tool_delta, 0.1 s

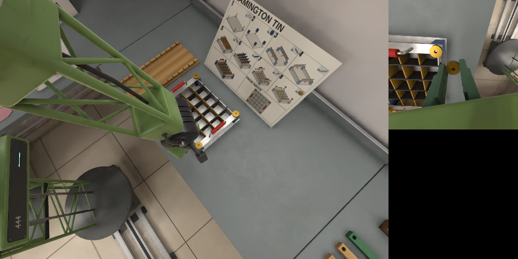R -70 608 135, 0 100 0, -53 0 -85, 24. Base. Camera 1556, -7 95 31, 100 7 0

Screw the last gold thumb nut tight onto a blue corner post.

R468484500501500481490 B500500500
